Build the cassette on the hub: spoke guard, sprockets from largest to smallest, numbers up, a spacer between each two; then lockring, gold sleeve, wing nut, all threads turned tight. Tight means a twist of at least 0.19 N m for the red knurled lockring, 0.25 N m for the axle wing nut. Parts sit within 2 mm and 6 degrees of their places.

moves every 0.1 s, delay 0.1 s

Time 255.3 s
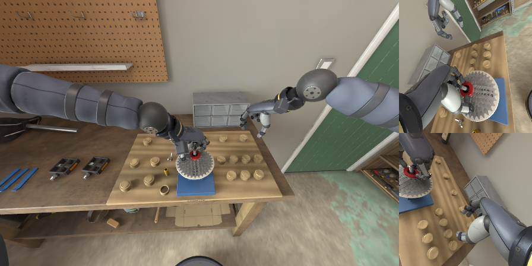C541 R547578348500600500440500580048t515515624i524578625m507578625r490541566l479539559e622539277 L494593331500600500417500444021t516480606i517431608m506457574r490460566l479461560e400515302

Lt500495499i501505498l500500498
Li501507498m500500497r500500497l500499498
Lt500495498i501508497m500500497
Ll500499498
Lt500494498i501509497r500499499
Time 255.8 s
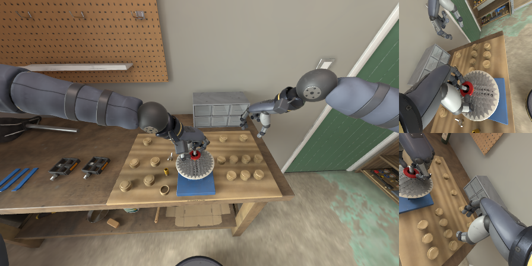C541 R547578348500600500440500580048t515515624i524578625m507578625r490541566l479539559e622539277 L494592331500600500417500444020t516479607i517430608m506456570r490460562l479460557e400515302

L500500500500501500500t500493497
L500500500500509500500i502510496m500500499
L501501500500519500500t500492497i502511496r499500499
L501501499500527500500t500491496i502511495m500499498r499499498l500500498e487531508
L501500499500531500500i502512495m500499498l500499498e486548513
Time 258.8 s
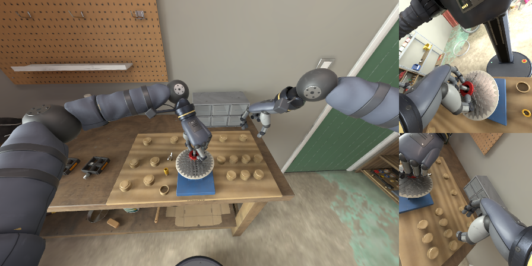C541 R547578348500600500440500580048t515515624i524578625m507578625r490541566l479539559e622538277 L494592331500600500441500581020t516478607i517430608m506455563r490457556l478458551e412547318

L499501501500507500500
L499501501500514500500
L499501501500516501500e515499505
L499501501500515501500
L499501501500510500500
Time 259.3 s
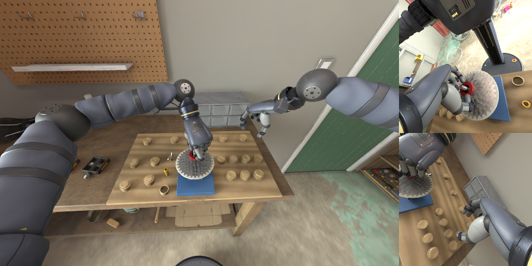C541 R547578348500600500440500580048t515515624i524578625m507578625r490541566l479539559e622539277 L494593331500600500457500590020t516478607i517430608m506455563r490457556l478458551e417548320

hold
hold
L499501501500506500500
L499501501500513500500
L499501501500516500500
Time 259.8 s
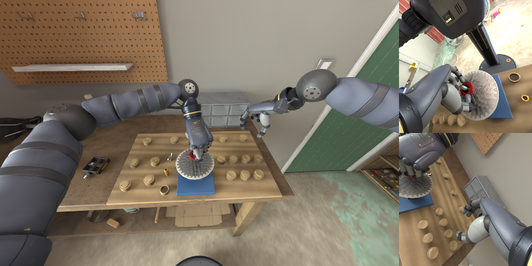C541 R547578348500600500440500580048t515515624i524578625m507578625r490541566l479539559e622539277 L494593331500600500469500595020t517478607i517430608m506455563r490457556l478458551e420548321

L498501501500516500500e513498503
L498501501500510500500
hold
hold
L498501501500507500500
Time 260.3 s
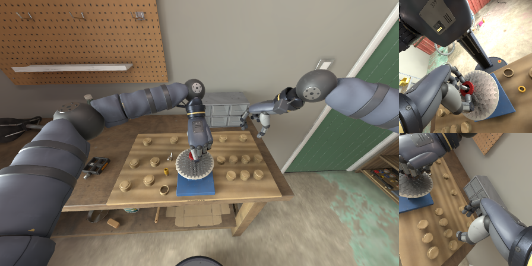C541 R547578348500600500440500580048t515515624i524578625m507578625r490541566l479539559e622539277 L494593331500600500485500599020t518478607i517430608m506455563r490457556l478458551e425548322

L498501501500514500500
L498501501501521500500e515495502
L498501501501526500500e518485501
L498501502500523501500
L497501502500517501500e512490500
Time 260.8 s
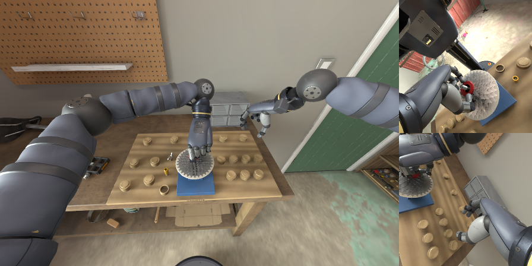C541 R547578348500600500440500580048t515515624i524578625m507578625r490541566l479539559e622539277 L495592331500600500517500599021t521478607i517430609m506455563r490457556l478458551e431545323

L496501502500511500500t495479490l500500499
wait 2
Lt491479490i505523487
Lt494484493i504518491
Lt497494498i501507498
Lt500501500i500499500
Lt500503500i500498500
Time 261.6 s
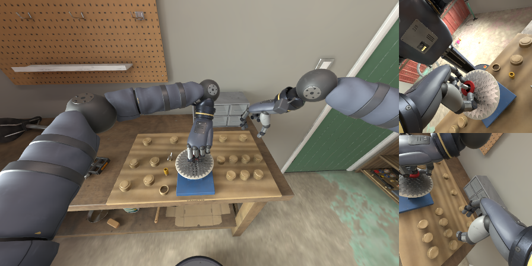C541 R547578348500600500440500580048t515515624i524578625m507578625r490541566l479539559e621539277 L495592331500600500528500596020t524478607i517429609m506455563r490457556l478458550e434542323

Lt501504500i500497499
Lt499505500i499496500
Lt496506501i499492500m500501505r500502504l500502504
Lt494504501i499494500m500500506r500501504l500501503
Lt495502500i500497499m500500506r500502507l501502506
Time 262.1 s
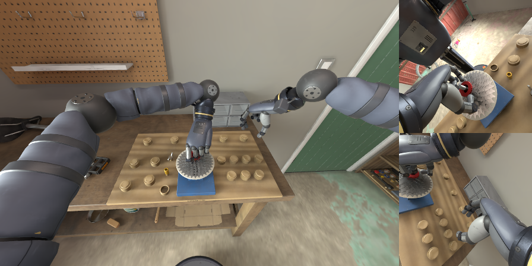C541 R547578348500600500440500580048t515515624i524578625m507578625r490541566l479539559e622539277 L494593331500600500529500596028t523483608i516424609m506455564r490458557l478459551e435542322

Lt496500499m500501508l501501502
Lm500502506r500500504l500500502
Lt498500500m500501507r500500502l500500502
L499501501500498500500m500500506r500500502
L499501501500491500500
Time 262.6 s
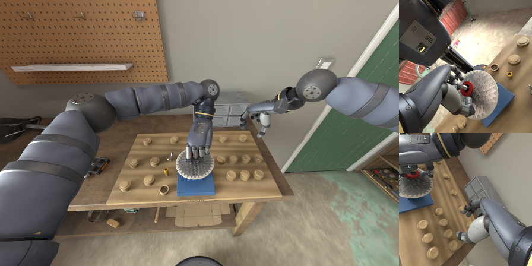C541 R547578348500600500440500580048t515515624i524578625m507578625r490541566l479539559e622539277 L494592331500600500529500596030t517485607i516421608m506457573r490459564l478460556e435542323

L499501500500482500500r500500501l500500502e487498498
L499500500500471500500
L499500500500463499500m499499499
L499500500500459499500e465500493
L499499500500459499500m500500499l501501500
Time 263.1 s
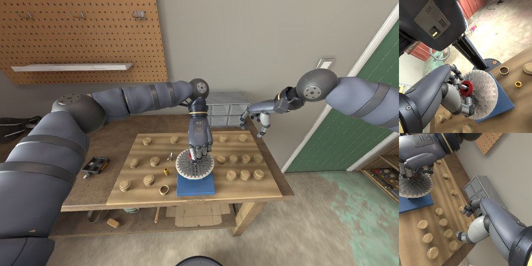C541 R547578348500600500440500580048t515515624i524578625m507578625r490541566l479539559e622539277 L494593331499600500489500599031t516485608i516421608m506457577r490459566l478460559e426542322

L500499500500467499500m500500499
L500499499500476499500m500500498e477498492
L500499500500487499500m500500498
Lt500497499i500505500
Lt501496499
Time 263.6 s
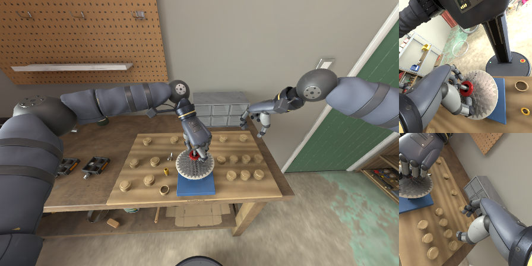C541 R547578348500600500440500580048t515515624i524578625m507578625r490541566l479539559e622539277 L494592331500600500440500580031t516485608i516421608m506456575r490459566l479461559e413541318

L500500499500500500500
Lt501495499i501505499
Li501505500
Li501505500
Lt500498500i500502500
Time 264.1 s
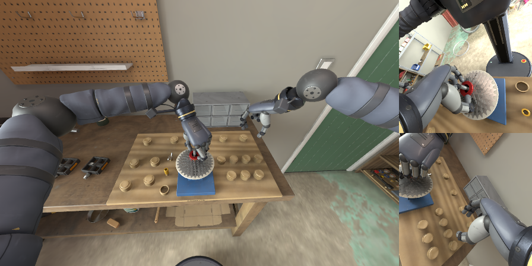C541 R547578348500600500440500580048t515515624i524578625m507578625r490541566l479539559e622539277 L494593331500600500440500580021t517479606i517428608m506456575r490459566l479461559e413541318

Li500504498m500500499
Lt500489497i502512495m500500497r500500498l500499498
Lt501481493i504519490r500500497
Lt501479492i504521489m500500497l501500497
Lt502477491i505523488m500500497r500500497l501500498
Lm500500497r500500497l501500498
Lm500500497l500500498
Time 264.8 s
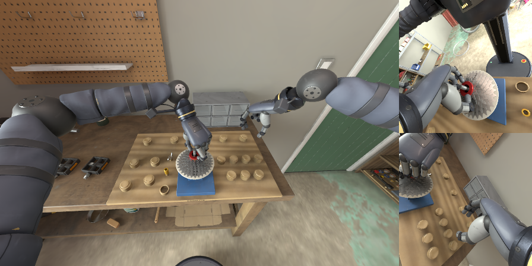C541 R547578348500600500440500580048t515515624i524578625m507578625r490541566l479539559e622539277 L494592331500600500440500580021t517478607i517429608m506456571r490460562l479461556e413541318

Li501524487m501500497r500500497l500500498
L496501498500503500500
L497501498500513500500m500500497r500499497l500499498
L497501499500524500500e519503507
L497501499500529501500m500500497l500499498
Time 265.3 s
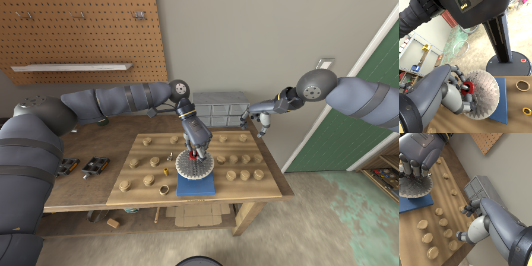C541 R547578348500600500440500580048t515515624i524578625m507578625r490541566l479539559e622539277 L495592332500600501444500583021t520478607i519429609m507456567r491460559l479460553e414542318

L497501499500528501500m500500497r499499498
L498501500499519500500e516500504
hold
Lt495478490r500498499l500499499
hold
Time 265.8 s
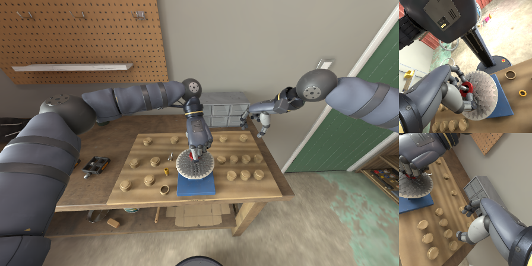C541 R547578348501600500440500580048t515515624i524578625m507578625r490541566l479539559e622539277 L494592331500600500476500597019t523477607i521430609m506456563r490458556l478459551e423542321

L501501501500502500500
L501501501500508500500
L501501501500514500500
L501501501500517500500
L501501501500517500500
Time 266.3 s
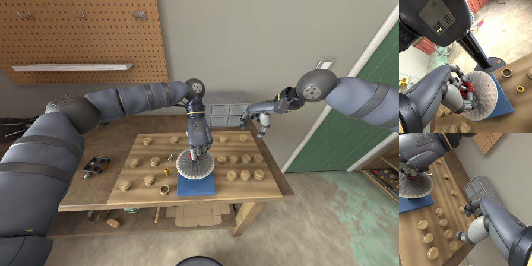C541 R547578348501600500440500580048t515515624i524578625m507578625r490541566l479539559e622539277 L494592331500600500489500599019t524477607i520430609m506456563r490457555l478458551e426542322

L502501501500511500500
hold
Lt491480491m500499500
hold
Lt497484494i501518490
Lt497495498i500507497m500501500
Lt500501500i500499500m500501500
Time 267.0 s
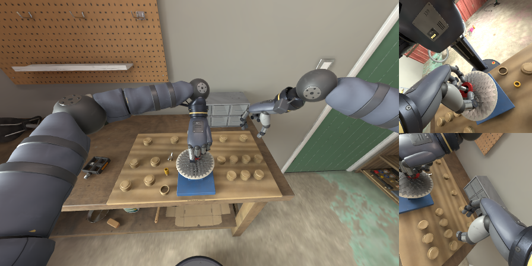C541 R547578348501600500440500580048t515515624i524578625m507578625r490541566l479539559e622539277 L494592331500600500500500600018t526476607i519430609m506455563r490457555l478458551e429543322

Lt500503500i501498500
Lt500504500i501496500
Lt499505500i500495500
Lt496510505i497487506m500501505r500502504l500501504
Lt495510507i496490506m500500506l500501503
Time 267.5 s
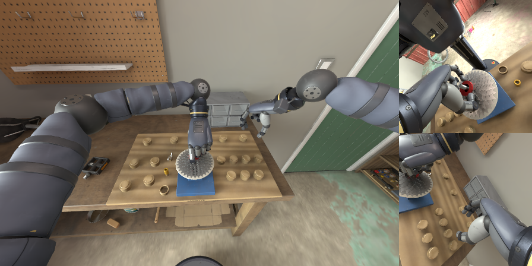C541 R547578348500600500440500580048t515515624i524578625m507578625r490541566l479539559e622539277 L494593331500600500501500600025t526481607i519425609m506456563r490457556l478458551e429543322

Lt495508505i497494504m500500506r500502507l501502506
L500500500t494503502i498500501m500500506r500501504l500501502
Lt494500500i499501500m500500506l500500502
Lm500501505r500500502l500500502
Lt498500500m500500504r500500502
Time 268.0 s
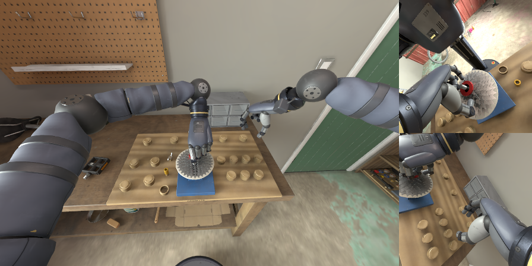C541 R547578348500600500440500580048t515515624i524578625m507578625r490541566l479539559e622539277 L494592331500600500501500600037t517489613i515417614m506456572r490459562l478460556e429543322

Lm500500503r500500502
L499499500m500499503r500500502l500500502
L499492500
L499483500l501500501e500488498
L499472499m500500499e501481497
L500465499m500500498
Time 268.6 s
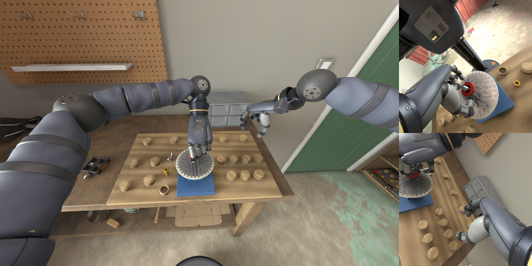C541 R547578348500600500440500580048t515515624i524578625m507578625r490541566l479539559e622539277 L494589331500600500501500600037t515489613i515417614m506456577r490459566l478460559e429541322

L501469499l500501500
L501478500
L500489500
hold
hold
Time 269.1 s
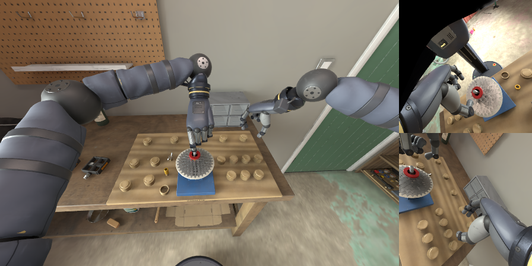C541 R547578348500600500440500580048t515515624i524578625m507578625r490541566l479539559e622539277 L494575331500600500502500600037t515489613i515417614m506456575r490459566l479461559e430534321

hold
L500500500
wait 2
Lt500501501i500499501
Lt500505506i501494507m499500511
Lt503512509i504485510m499488533
Lt497518509i506482508m499459547
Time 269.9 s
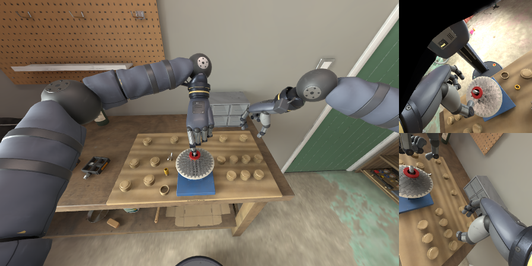C541 R547578348500600500440500580048t515515624i524578625m507578625r490541566l479539559e622539277 L494575331500600500501500600043t516493617i515412619m506457582r490459566l479461559e430534320

Lt499517505i507488504m501445538
Li505496501m501451517
Lt501505499i503498500m501472502
Li501498499
hold
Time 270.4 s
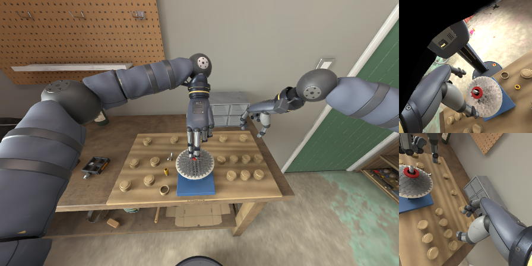C541 R547578348500600500440500580048t515515624i524578625m507578625r490541566l479539559e622539277 L494576331500600500501500600096t515512623i523397625m506396626r490459566l479461559e430534320

Lt500492501i500502500m500503499
L498499500500496500500t500488502i500510500m500512500
L495499501500491500500t500486501m500512500
L492498501500483500500t500487500m500512500e480496495
L489498501500475500500t500490500i500507499m500512500
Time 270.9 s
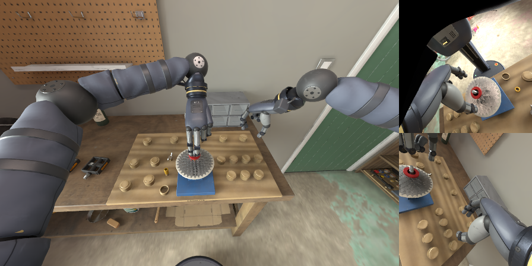C541 R547578348500600500440500580048t515515624i524578625m507578625r490541566l479539559e622539277 L493575331500600500492500600077t515499625i523408626m506405625r490459566l479461559e428534320

L485497502500467499500t500488500i500511500m500512500
L483496503499463499500t500487500i500511500m500512500e456499485
L481496503499461499500t500489500i500511500m500512500e454495480
L482496502499460499500t500491500i500511500m500512500e454495476
L483496502500460499500t500498500i500502500m500502500e456496473
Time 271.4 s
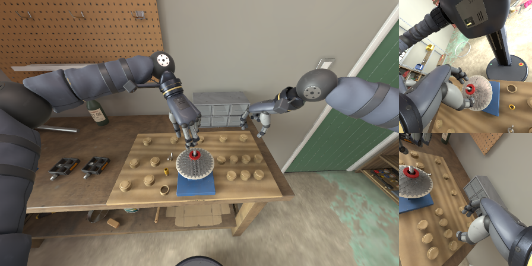C541 R547578348500600500440500580048t515515624i524578625m507578625r490541566l479539559e622539277 L484574333500600499432501574043t515482625i523422626m506424625r490459566l479461559e408532314

L482496502500461499500t501485497i500508499m500507498r500500498l500499499e459495471
L482496502500461499500t500497500i500504500m500502500r500501500l501500500e462494469
L482497502500460499500t501489497i500509498m500508498r500500499l500500499e466493467
L483498502500460499500t499504501i500501500m500500501r500500501l500500501e471492467
L483500502500461499500r500500501e475492468
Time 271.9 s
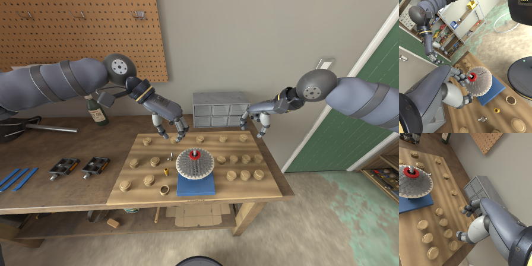C541 R547578348500600500440500580048t515515624i524578625m507578625r490541566l479539559e622538277 L475572335502600500400502507023t516471623i523433624m506432624r490460565l479461559e386529298

L485509502500464499500e479494472
L486521502500467499500e485497478
L487536502500470499500e489502485
L488548502501474500500e493504492
L490555502501477500500e496511501
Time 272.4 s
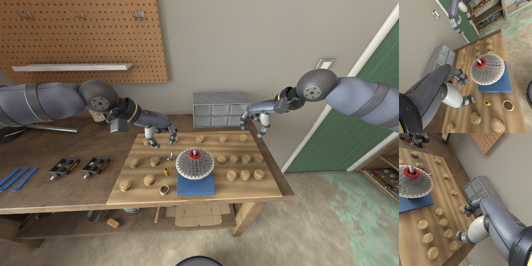C541 R547578348500600500440500580048t515515624i524578625m507578625r490541566l479539559e622539277 L467584336503600502415504447030t515476624i523431625m506430625r490460566l478461560e376527285

L491557501500479500500e496524507
L493552501500482500500
L494543502501486500500
L496530501501491500500
L498518500
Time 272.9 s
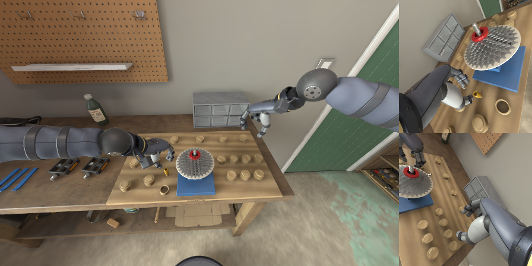C541 R547578348500600500440500580048t515515624i524578625m507578625r490541566l479539559e622538277 L463610337503600503437504423030t515476624i523431625m506430625r490460566l478461560e374537288

L500508500501498500500
hold
L500500500500500500500
hold
hold
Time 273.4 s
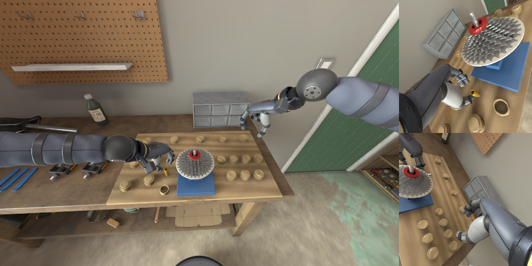C541 R547578348500600500440500580048t515515624i524578625m507578625r490541566l479539559e622538277 L463614337503600504439505421030t515476624i523431625m506430625r490460566l478461560e374541289

L500503499
L500508499
L500512499
L500514499
L500512500
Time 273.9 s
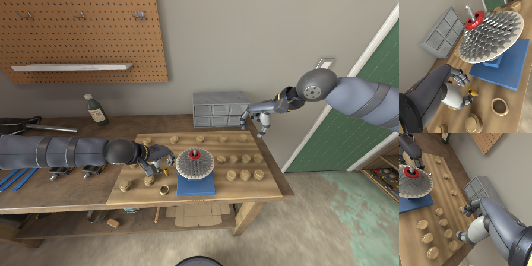C541 R547578348500600500440500580048t515515624i524578625m507578625r490541566l479539559e622538277 L463617336503600504439505421030t515476624i523431625m506430625r490460566l478461560e375543290

L500509500
L499505500
hold
L500500500
Lt500496500i500503500m500504500
Lt500495500i500504500m500505500
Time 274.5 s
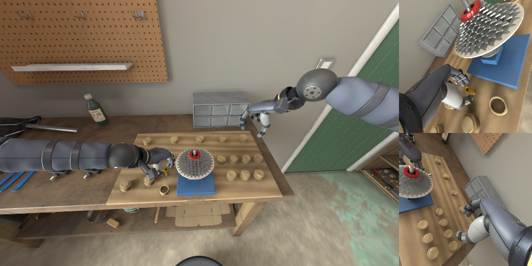C541 R547578348500600500440500580048t515515624i524578625m507578625r490541566l479539559e622539277 L463621336503600504439505421030t515476624i523431625m506430625r490460566l478461560e375545291

Lt500495500i500504500m500505500
Lt500496500i500504500m500505500
Lt500496500i500504500m500505500
Lt500496500i500504500m500505500
Lt500496500i500504500m500505500
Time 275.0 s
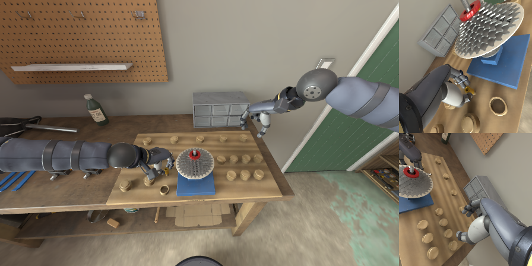C541 R547578348500600500440500580048t515515624i524578625m507578625r490541566l479539559e622539277 L463621336503600504439505421017t515469624i523437625m506438625r490460566l478461560e375545291

Lt500501500i500504500m500505500
Li500504500m500501500
Li500505500
Li500505500m500499499
Lt500497499i500500499m500502499
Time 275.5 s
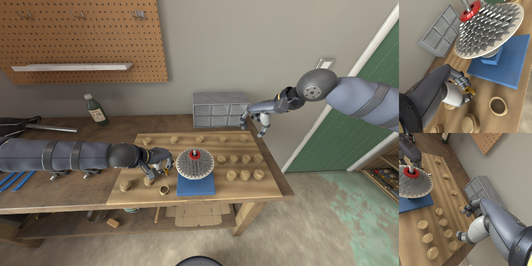C541 R547578348500600500440500580048t515515624i524578625m507578625r490541566l479539559e622538277 L463621336503600504439505421013t515470625i523442626m506441626r490460566l478461560e375545291

Lt501492498i500501499m500504499r500500499l501500499
Lt501493498i500500499m500503499r500500497l501500497
Lt500495499
Li499502500r500500497
Li499503499m500503499r500499498l500499498
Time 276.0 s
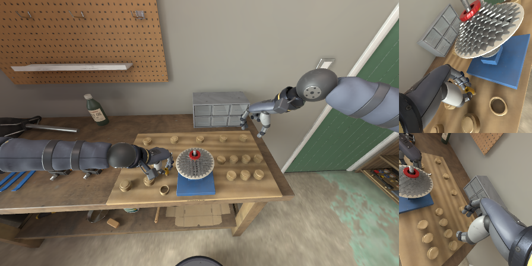C541 R547578348500600500440500580048t515515624i524578625m507578625r490541566l479539559e622538277 L463621336503600504439505421011t515468624i524442625m506442625r490460564l479461557e375545291

Lr500499498
Lr500499498l500499498
Lt501495499
hold
L500498500
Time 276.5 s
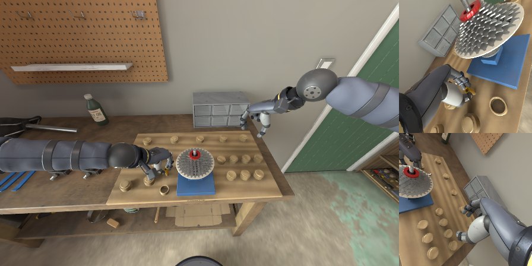C541 R547578348500600500440500580048t515515624i524578625m507578625r490541566l479539559e622538277 L463621336503600504439505421010t515469624i523443625m506443625r490459561l479459555e375545291

L500496500
L500491500e499491498
L500487500
L500486499
L500487499
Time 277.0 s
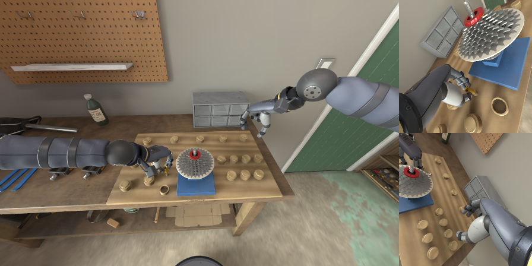C541 R547578348500600500440500580048t515515624i524578625m507578625r490541566l479539559e622538277 L463617337503600504439505421010t515469624i523443625m506443625r491459560l479459554e375542290

L500492500
hold
L500500500499500500500
hold
hold
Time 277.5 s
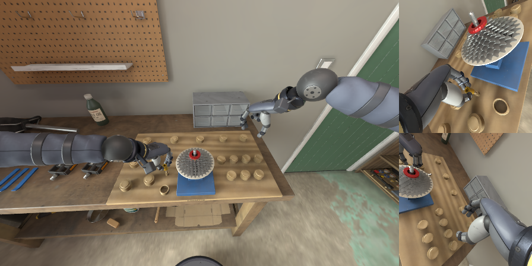C541 R547578348500600500440500580048t515515624i524578625m507578625r490541566l479539559e622538277 L463614336503600503439504421010t515469624i523443625m506443625r491459560l479459554e375540289

L502494499
L505487499
L512477498
L518467497
L525457496e515472509
